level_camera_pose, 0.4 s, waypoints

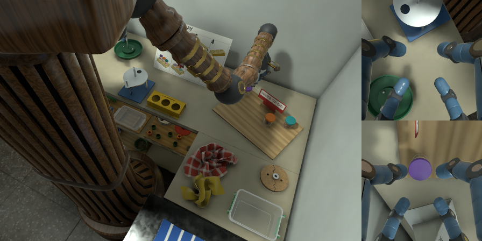R 402 956 929, 0 100 -1, -100 0 2, 67, tips 0 -43 179, 43 0 178, 0 43 179, -44 0 179. L -331 860 1097, 25 90 -36, -21 -31 -93, 72, tips 0 46 179, 46 0 179, 0 -45 179, -46 0 178. Base. Camera 1099, 2 83 56, 100 -3 0
R600739482500600499400500502067t500500500i500500500m500500500r500500500 L417715524525590464479469407072t500500500i500500500m500500500r500500500 B500500500

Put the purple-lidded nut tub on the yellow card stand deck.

R601757483500600499400500502067
